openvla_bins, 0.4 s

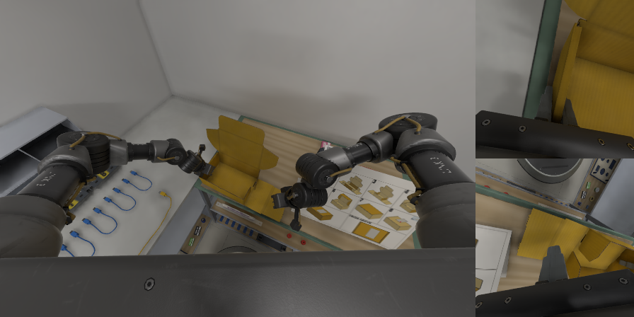R 162 180 643, -20 37 91, -97 4 -23, 0. L -146 58 835, 23 22 95, 89 34 -30, 10. Base. Head -1 54. Camera 757, 0 -58 -81

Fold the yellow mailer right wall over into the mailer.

151 148 133 134 135 183 0 127 128 129 126 131 126 21 128 128 128 128 128
